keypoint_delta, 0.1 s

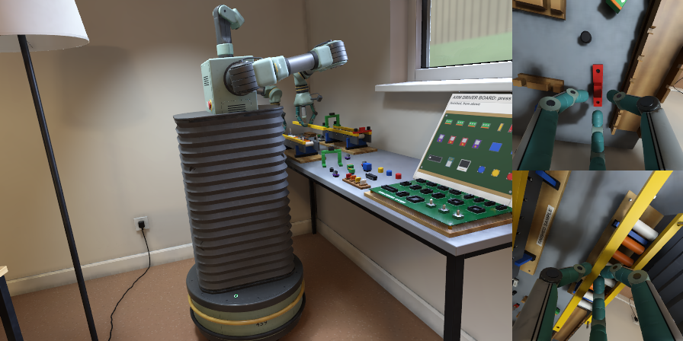R 220 215 1681, 7 100 2, -96 7 -28, 12, tips 0 -18 146, 9 8 144, -9 8 144. L 102 311 2142, 1 100 0, -56 1 -83, 32, tips 0 24 147, 21 -12 147, -21 -12 147. Base. Camera 1093, -2 24 97, 100 10 0

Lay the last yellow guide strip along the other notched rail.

R475512527489501496511500503t500507497i496495497m503495497 L500500500498500496503500504t500500500i500500500m500500500 B500500500
